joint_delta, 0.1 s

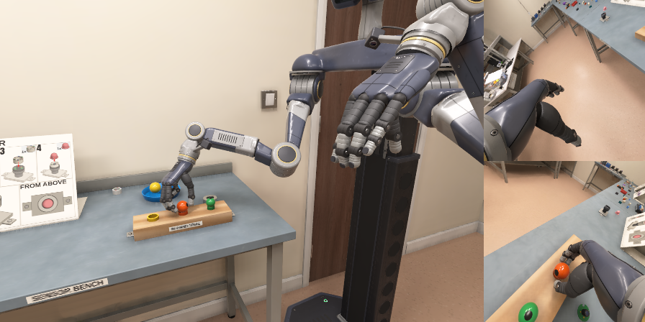R joints -31 47 64 81 -9 -86 -39, 575 -170 66, -10 24 -97, 98 21 -5, 41, tips 15 18 124, 24 74 125, 7 75 125, -10 43 56, -22 42 51. L joints 69 72 -34 116 71 -115 24, 396 337 333, 0 0 -100, -100 0 0, 96, tips 15 12 123, 21 -106 124, 4 -106 125, -13 -107 122, -28 -104 102. Torso joints 630. Base. Camera 737 610 439, -41 -86 -29, -90 43 -2

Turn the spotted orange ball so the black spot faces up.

R500499502500504500499510t500495500i500506500m500505500r500499505l500499504 B500500500
